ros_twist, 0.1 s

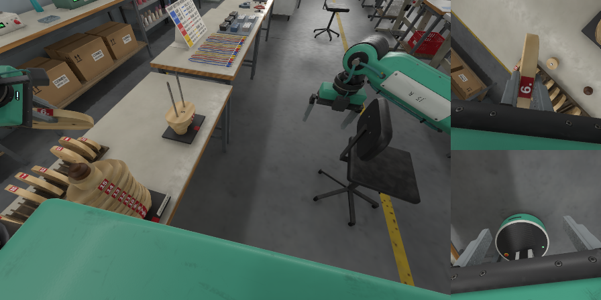R 611 -209 1054, 0 0 -100, -9 -100 0, 110. L 359 520 1160, 46 24 -86, -81 -29 -51, 20. Base. Camera 126 18 1455, 59 13 -80, 22 -98 0

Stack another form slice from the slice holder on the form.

right_twist: {linear: {x: 0.000, y: 0.000, z: 0.000}, angular: {x: 0.00, y: 0.00, z: 0.00}}
right_gripper: {position: 0.110}
left_twist: {linear: {x: 0.241, y: -0.046, z: -0.002}, angular: {x: 0.24, y: -0.26, z: 0.31}}
left_gripper: {position: 0.000}
cmd_vel: {linear: {x: 0.000, y: 0.000}, angular: {z: 0.00}}
